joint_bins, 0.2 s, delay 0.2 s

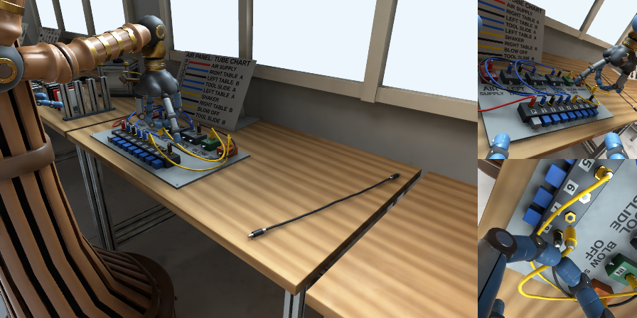R joints 4 -29 -20 127 -10 -99 24, 300 -124 132, 0 0 -100, 98 -21 0, 0, tips 0 -8 165, 121 0 174, 0 10 165, -121 0 174. L joints 13 -56 33 98 126 -90 34, 121 297 244, 84 -55 2, -19 -26 95, 195, tips 0 110 179, 110 0 179, 0 -109 179, -109 0 179. Torso joints 621. Camera -220 -1006 505, 63 64 -44, 72 -70 0

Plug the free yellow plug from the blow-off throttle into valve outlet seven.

129 128 129 126 130 131 130 0 128 128 128 128 128 128 128 128 128 128 128 128 128 128 128 128 128 128 128 255 128 128 128 128 128 128 128 128 128 128 128 128 128
